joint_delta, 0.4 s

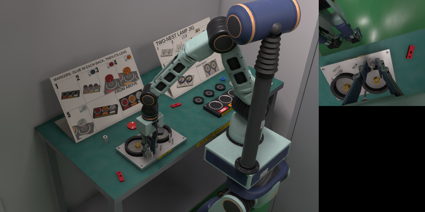R joints -73 21 -27 126 16 36 35, 278 291 929, 1 1 -100, -1 100 1, 30. Torso joints 372. Base. Camera -610 1094 2055, 58 -56 -60, -69 -72 1

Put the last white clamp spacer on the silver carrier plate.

R494486492493486522511500 B500500500
